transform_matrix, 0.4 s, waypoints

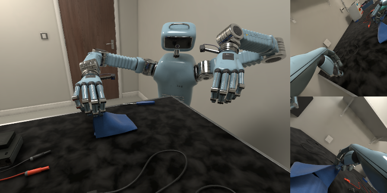R 761 -122 89, 34 27 -90, 71 55 44, 0, tips 16 82 124, 25 92 127, 7 94 128, -11 90 122, -28 93 106. L 590 229 132, 0 0 -100, -100 0 0, 20, tips 16 -71 126, 25 -107 127, 6 -108 127, -12 -108 122, -28 -111 106. Camera 1134 183 334, -86 -33 -38, -36 93 1
right matrix: -0.612 0.712 0.344 0.761 0.791 0.550 0.267 -0.122 0.001 0.436 -0.900 0.089; gripper: 0.000; thumb: 0.016 0.082 0.124; index: 0.025 0.092 0.127; middle: 0.007 0.094 0.128; ring: -0.011 0.090 0.122; little: -0.028 0.093 0.106
left matrix: -0.003 -1.000 0.004 0.590 -1.000 0.003 0.002 0.229 -0.002 -0.004 -1.000 0.132; gripper: 0.020; thumb: 0.016 -0.071 0.126; index: 0.025 -0.107 0.127; middle: 0.006 -0.108 0.127; ring: -0.012 -0.108 0.122; little: -0.028 -0.111 0.106

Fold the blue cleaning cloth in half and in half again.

right matrix: -0.609 0.714 0.345 0.738 0.793 0.545 0.273 -0.142 0.007 0.440 -0.898 0.074; thumb: 0.018 0.093 0.120; index: 0.023 0.084 0.124; middle: 0.006 0.089 0.125; ring: -0.011 0.091 0.122; little: -0.028 0.094 0.106
left thumb: 0.016 -0.070 0.126; little: -0.027 -0.111 0.106
